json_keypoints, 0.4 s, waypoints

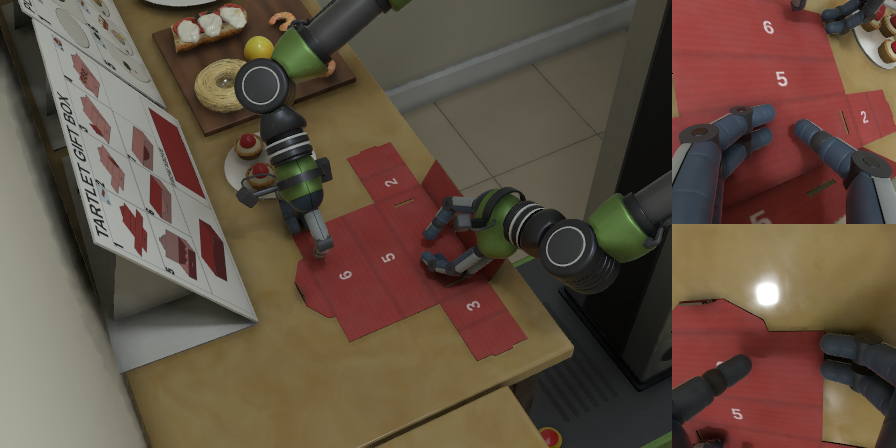R 479 -89 8, 2 21 -98, -3 -98 -21, 52, tips 0 -34 129, 12 35 131, -12 35 131. L 336 10 29, 51 -52 -68, -34 -85 39, 16, tips 0 17 145, 12 -16 147, -12 -17 147. Base. Camera 723 640 1014, -23 -58 -78, -90 44 -7
{"right": {"points": [477.2, -114.1, 125.0, 480.5, -54.0, 15.1, 478.4, -124.2, 0.2], "thumb": [0.0, -33.5, 129.5], "index": [11.5, 35.3, 131.4], "middle": [-11.5, 35.5, 131.1]}, "left": {"points": [274.4, 72.6, 111.5, 329.6, -5.3, 36.6, 342.0, 25.9, 22.2], "thumb": [0.0, 17.3, 145.4], "index": [11.5, -15.8, 146.8], "middle": [-11.5, -16.8, 146.8]}, "base": [0.0, 0.0, 0.000]}

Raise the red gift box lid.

{"right": {"points": [461.6, -136.4, 138.0, 475.6, -62.0, 40.8, 476.9, -113.2, 17.9], "thumb": [0.0, -33.8, 129.6], "index": [11.5, 28.7, 130.6], "middle": [-11.5, 28.9, 130.8]}, "left": {"points": [272.3, 73.5, 103.0, 324.0, -11.2, 30.5, 341.6, 34.2, 9.5], "thumb": [0.0, 17.6, 145.4], "index": [11.5, -15.9, 146.9], "middle": [-11.5, -49.3, 150.8]}, "base": [0.0, 0.1, 0.000]}
